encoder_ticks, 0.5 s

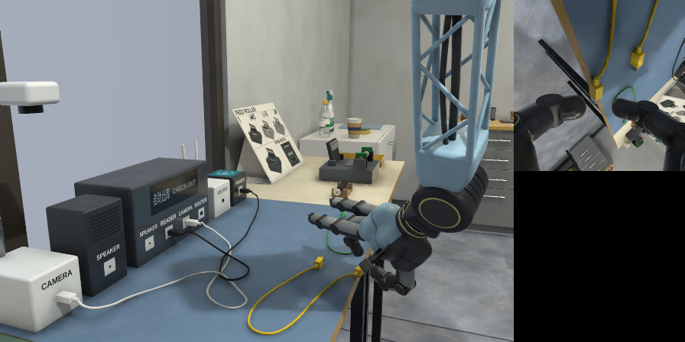R joints -37 66 -24 138 56 -32 16, 486 -122 33, 30 -67 -68, 64 -39 67, 28, tips 0 -27 158, 30 123 159, 0 24 160, -30 124 157. Torso joints 605. Camera 603 678 382, 11 -97 -21, -99 -11 -1
1632,2796,1780,3616,2680,1684,2234,28,0,-27,158,30,123,159,0,24,160,-30,124,157,605

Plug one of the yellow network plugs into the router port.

1556,2913,1817,3599,2812,1517,2354,28,0,-27,158,30,125,157,0,24,161,-30,125,156,605
